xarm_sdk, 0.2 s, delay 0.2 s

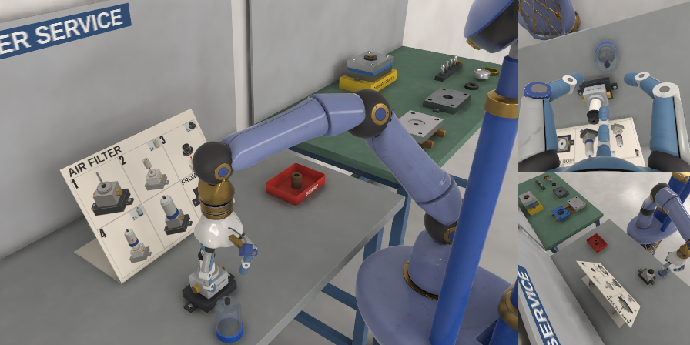R 246 489 1032, 1 0 -100, 49 87 0, 68, tips 0 -42 146, 36 21 146, -36 21 146. Base. Camera -380 850 1699, 69 -50 -52, -60 -80 -2
arm.set_servo_cartesian([245.8, 488.8, 1032.0, 179.8, 0.5, 150.8])
arm.set_gripper_position(405)
arm.move_thumb(0.0, -41.9, 146.2)
arm.move_index(36.0, 21.1, 146.5)
arm.move_middle(-36.1, 21.1, 146.5)
base.move(0.0, 0.0, 0.0)

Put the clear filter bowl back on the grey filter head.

arm.set_servo_cartesian([222.3, 493.7, 1012.4, 180.2, 0.2, 198.7])
arm.set_gripper_position(407)
arm.move_thumb(0.0, -42.1, 146.2)
arm.move_index(36.2, 21.4, 146.5)
arm.move_middle(-36.4, 21.7, 146.5)
base.move(0.0, 0.1, 0.0)
